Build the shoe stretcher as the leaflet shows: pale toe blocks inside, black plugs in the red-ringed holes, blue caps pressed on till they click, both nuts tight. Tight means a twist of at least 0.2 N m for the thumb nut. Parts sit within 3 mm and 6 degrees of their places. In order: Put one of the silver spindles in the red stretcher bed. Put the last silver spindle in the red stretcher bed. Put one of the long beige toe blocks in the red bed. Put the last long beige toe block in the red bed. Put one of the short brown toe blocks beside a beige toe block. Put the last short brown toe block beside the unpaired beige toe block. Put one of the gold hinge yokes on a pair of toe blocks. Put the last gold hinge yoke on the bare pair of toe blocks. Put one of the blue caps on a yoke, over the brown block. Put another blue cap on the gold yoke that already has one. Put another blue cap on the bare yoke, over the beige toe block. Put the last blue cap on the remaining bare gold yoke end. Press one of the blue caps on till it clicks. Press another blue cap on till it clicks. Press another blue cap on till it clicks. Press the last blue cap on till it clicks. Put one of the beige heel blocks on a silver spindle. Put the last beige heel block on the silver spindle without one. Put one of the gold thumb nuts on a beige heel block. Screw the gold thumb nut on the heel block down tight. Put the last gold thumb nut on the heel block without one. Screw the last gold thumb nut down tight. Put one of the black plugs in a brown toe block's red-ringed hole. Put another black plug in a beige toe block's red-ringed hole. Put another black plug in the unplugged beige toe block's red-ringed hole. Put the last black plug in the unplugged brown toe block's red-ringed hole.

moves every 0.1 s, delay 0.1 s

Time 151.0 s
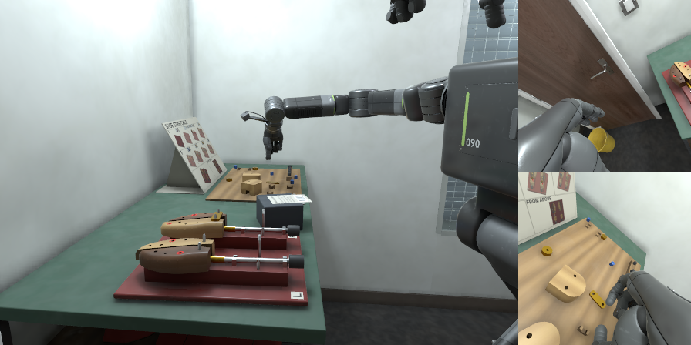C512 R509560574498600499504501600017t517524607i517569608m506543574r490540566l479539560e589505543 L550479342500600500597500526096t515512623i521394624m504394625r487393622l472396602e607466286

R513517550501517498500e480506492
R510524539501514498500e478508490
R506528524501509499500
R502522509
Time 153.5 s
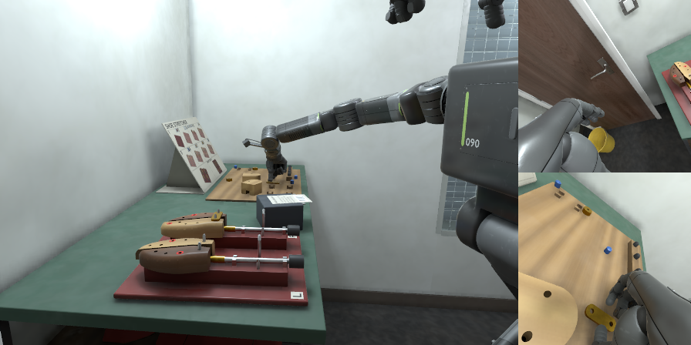C512 R514587593500600500527500596017t517524607i517569608m506543574r490540566l479539560e576514537 L549479342500600500597500526096t515512623i521394624m504394625r487393622l472396602e607466286

hold
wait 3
R500499500
R500500500
R500501499
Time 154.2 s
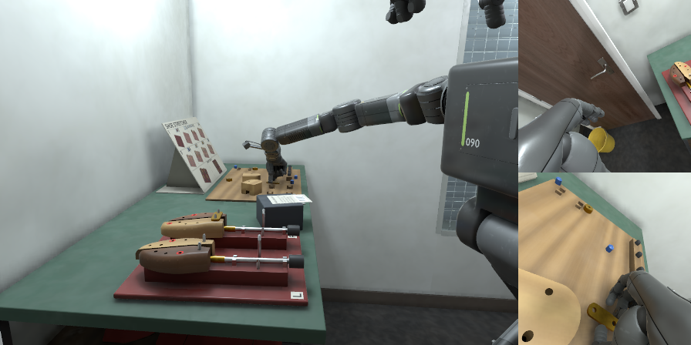C512 R514588593500600500527500596017t517524607i517569608m506543574r490540566l479539560e576515536 L550479342500600500597500526096t515512623i521394624m504394625r487393622l472396602e607466286

R500501499
R501501499
R501501500
R501501500
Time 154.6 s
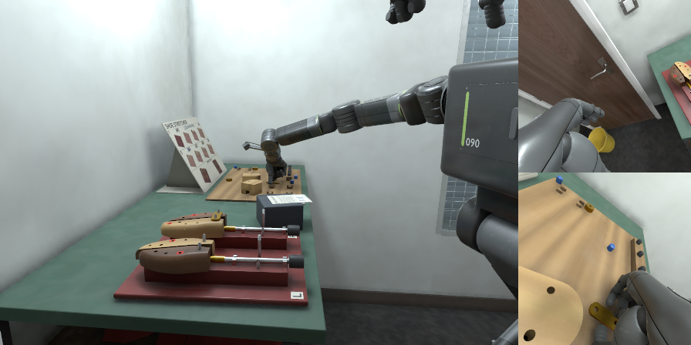C512 R514589593500600500527500596017t517524607i517569608m506543574r490540566l479539560e575516536 L550479342500600500597500526096t515512623i521394624m504394625r487393622l472396602e607466286

R500501499
R500501499
R500499499
Ri500501501
hold
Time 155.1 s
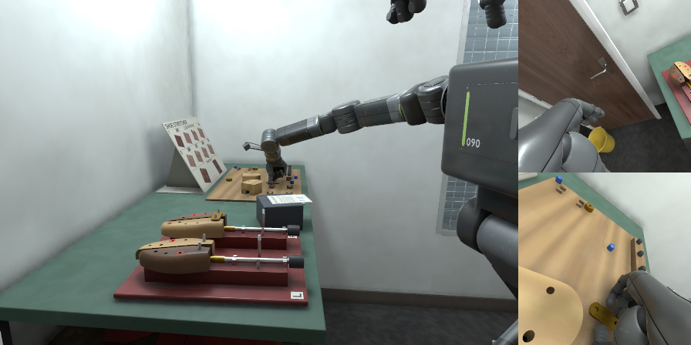C512 R514589593500600500527500596017t517524607i517569607m506543574r490540566l479539560e575516536 L550479342500600500597500526096t515512623i521394624m504394625r487393622l472396602e607466286

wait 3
Rt500503500i500498501
Rt500505499i500495500
hold
Rt501503500i501495500
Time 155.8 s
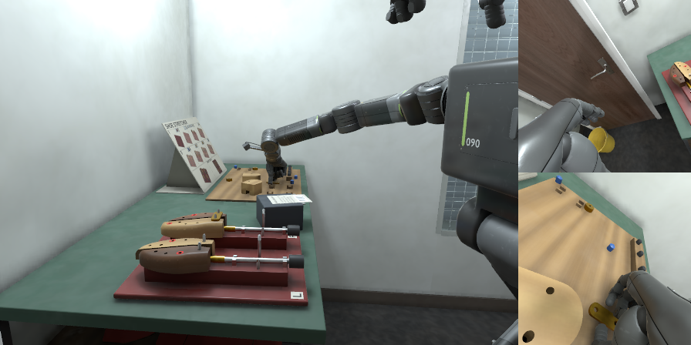C512 R514589594500600500527500596014t517526607i517568608m506543574r490540566l479539560e575516536 L550479342500600500597500526096t515512623i521394624m504394625r487393622l472396602e607466286

Ri501495500
Rt500501500
Rt500502500i500495500
Rt500503500i499500500
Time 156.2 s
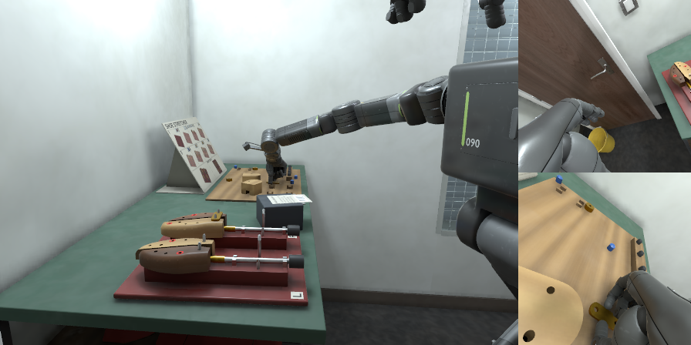C512 R514589593500600500527500596008t518529606i518562608m506543574r490540566l479539560e575516536 L550479342500600500597500526096t515512623i521394624m504394625r487393622l472396602e607466286

R500500499t500501499i500499499
Rt500503498i500497498m500500498r500500498l500501498
Rm500500497r500500497l501500497
Ri501496499l501500497
Rt501503499i501495499m500500497r500500497l501500497
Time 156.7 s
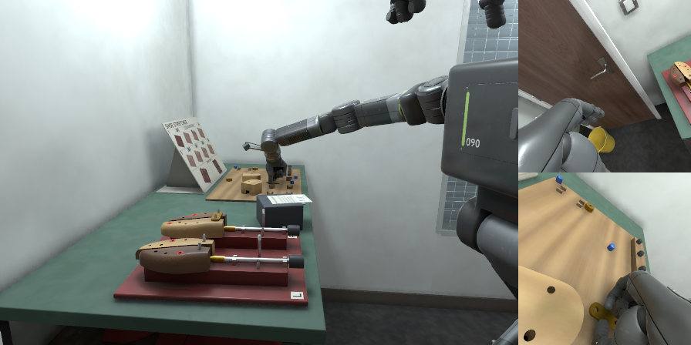C512 R514589593500600500527500596006t517531606i518562607m506543572r490540564l479539558e575516536 L550479342500600500597500526096t515512623i521394624m504394625r487393622l472396602e607466286

Rt500504498i501494498m500500497
R500497499i501493498m500500497r500501497l500501498
R500494499t500505497i501493497m500500497l500501498
R500490499
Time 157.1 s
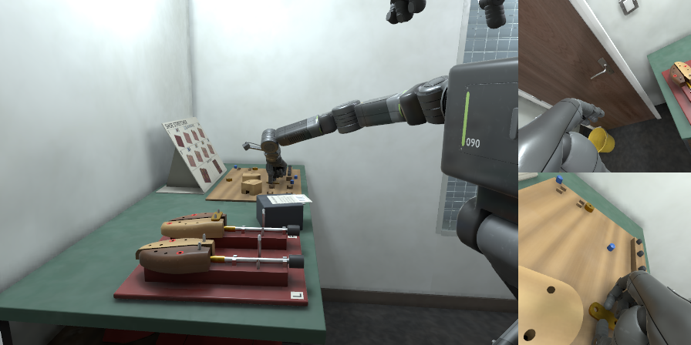C512 R514589593500600500527500596006t518531607i518561608m506543568r490541561l479540555e575516536 L550479342500600500597500526096t515512623i521394624m504394625r487393622l472396602e607466286

R500487499t500507497i501492496m500501498r500501498l500501498
R500481499
R500471499t501508496i502491495m500501498r499501498l500501498
R500459497t501510495i502489495m500501498r499501498
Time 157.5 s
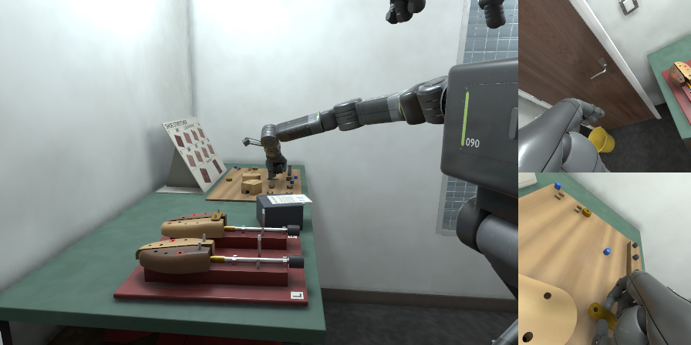C512 R514583593500600500527500596007t518531607i518561608m506544566r490542559l479541553e577514537 L549479342500600500597500526096t515512623i521394624m504394625r487393622l472396602e607466286

R499449492500498500500
R496448482500495500500
R493457467500491501500
R490472453500488501500m500500499r500501499l500500499
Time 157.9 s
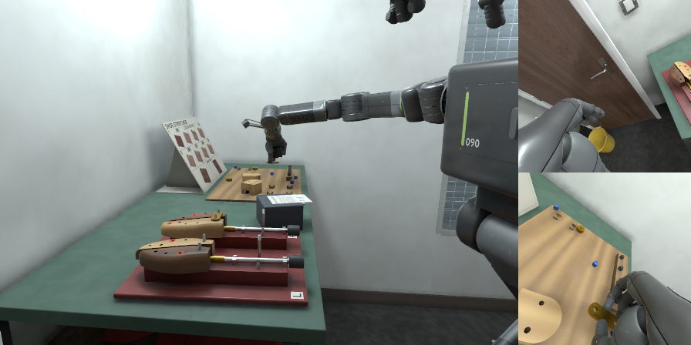C512 R513565589500600500523500597007t518531607i518561608m506545564r490542557l478542552e582508540 L550479342500600500597500526096t515512623i521394624m504394625r487393622l472396602e607466286

R488486444500485501500
R487495440499484501500
R487500440499484501500
R487500440499484501500
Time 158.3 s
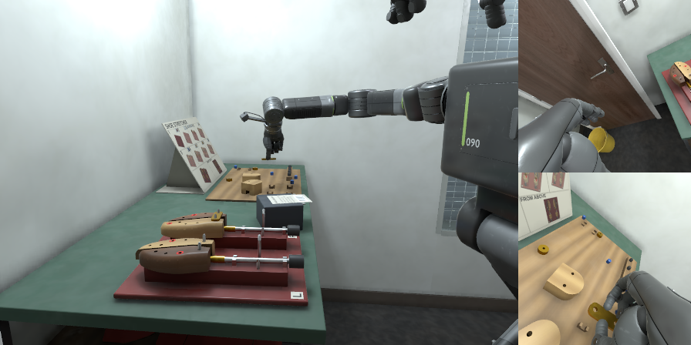C512 R508559567498600500503500600007t518531607i518561608m506545563r490543556l478542551e588505543 L550479342500600500597500526096t515512623i521394624m504394625r487393622l472396602e607466286

R487501439499484501500
R487500440499484501500
R487500439499484501500e486501495
R487499440499484501500
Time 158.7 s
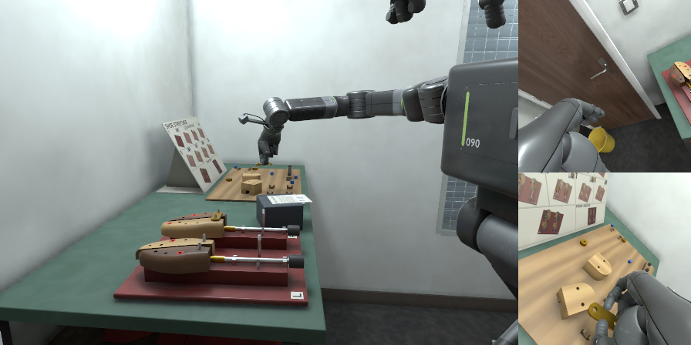C512 R503560544497600499481500598007t518531607i518561608m506545563r490543556l478542551e586506542 L550479342500600500597500526096t515512623i521394624m504394625r487393622l472396602e607466286

R487499440499484501500
R488500441499484501500
R488500440499484501500
R487499441499485501500
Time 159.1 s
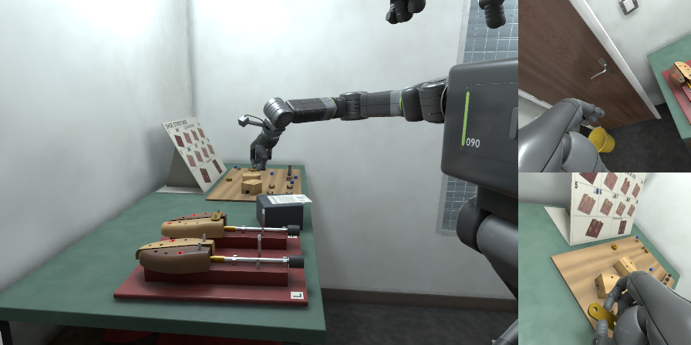C512 R499560520495600498460500592007t518531607i518561608m506545563r490543556l478542551e580507539 L550479342500600500597500526096t515512623i521394624m504394625r487393622l472396602e607466286

R487499440499485501500e474505485
R487499440499484501500e473505483
R487499441499484501500e473504482
R488500441499484501500
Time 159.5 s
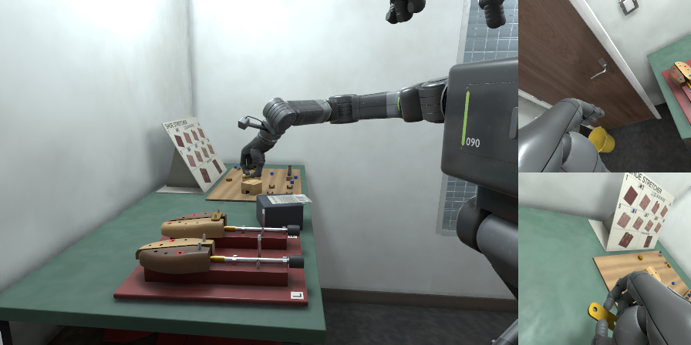C512 R494560497495600496442500582007t518531607i518561608m506545563r490543556l478542551e570510534 L549479342500600500597500526096t515512623i521394624m504394625r487393622l472396602e607466286

R487499440499484501500
R488499440499484501500
R488499441499484501500
R488499442499484501500e474503472
